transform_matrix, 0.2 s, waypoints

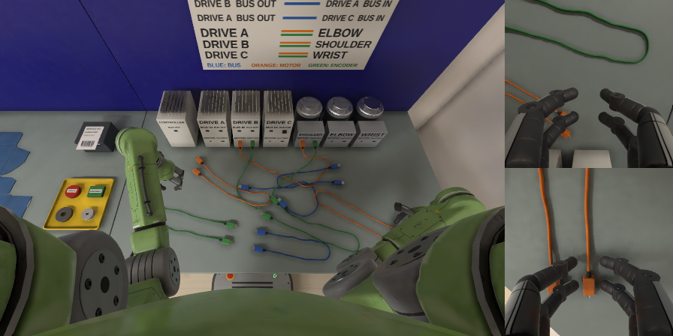R 270 -524 862, -1 -1 -100, 86 -52 -1, 28, tips 18 -22 147, 18 22 147, -18 22 147, -18 -22 146. L 411 287 945, 2 0 -100, 0 100 0, 28, tips 18 22 147, 18 -22 147, -18 -22 147, -18 22 147. Base. Head 0 62. Camera 96 -1 1649, 47 0 -88, 0 -100 0
right matrix: 0.516 0.857 -0.014 0.270 0.856 -0.516 -0.013 -0.524 -0.018 -0.005 -1.000 0.862; gripper: 0.028; thumb: 0.018 -0.022 0.147; index: 0.018 0.022 0.147; middle: -0.018 0.022 0.147; ring: -0.018 -0.022 0.146
left matrix: -1.000 0.001 0.023 0.411 0.001 1.000 0.004 0.287 -0.023 0.004 -1.000 0.945; gripper: 0.028; thumb: 0.018 0.022 0.147; index: 0.018 -0.022 0.147; middle: -0.018 -0.022 0.147; ring: -0.018 0.022 0.147
base: 0.000 0.000 0.000
head: 0.002 1.080

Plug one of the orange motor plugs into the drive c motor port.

right matrix: 0.516 0.856 -0.010 0.270 0.856 -0.516 -0.015 -0.524 -0.018 -0.001 -1.000 0.853; gripper: 0.029; thumb: 0.018 -0.023 0.147; ring: -0.018 -0.023 0.146
